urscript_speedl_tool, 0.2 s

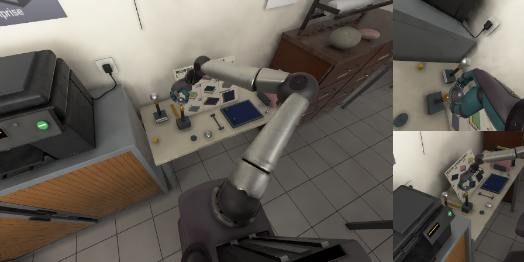R -84 556 580, 1 100 -1, -95 1 32, 40, tips 15 17 124, 24 72 125, 7 73 125, -10 42 56, -22 42 51. Camera 776, 0 82 57, 100 0 0

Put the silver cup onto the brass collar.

speedl(in_tool([0.005, 0.003, 0.017, 0.07, 0.07, 0.00]), a=5)
rq_move(188)
set_thumb([0.000, 0.000, 0.000])
set_index([0.000, 0.000, 0.000])
set_middle([0.000, 0.000, 0.000])
set_ring([0.000, 0.000, 0.000])
set_little([0.000, 0.000, 0.000])
